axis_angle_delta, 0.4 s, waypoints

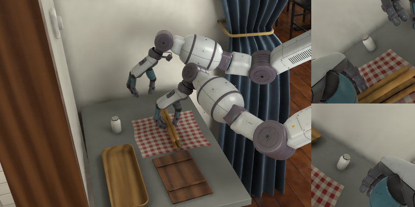R 922 -329 968, 0 0 -100, 96 27 0, 39, tips 22 28 153, 30 88 155, 6 88 154. L 804 -169 906, 2 0 -100, -96 -27 -2, 27, tips 21 -33 153, 30 -80 154, 5 -81 155. Base. Camera 653 1311 1912, 11 -85 -52, -99 -8 -9

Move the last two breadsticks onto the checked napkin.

right position: 0.0 0.0 0.0; gripper: 3.9; thumb: 0.0 0.1 0.0; index: 0.0 0.0 0.0; middle: 0.0 0.0 0.0
left position: 0.2 -0.3 -2.4; gripper: 1.2; thumb: 0.1 -0.9 -0.1; index: 0.0 0.5 -0.1; middle: 0.0 0.4 -0.2
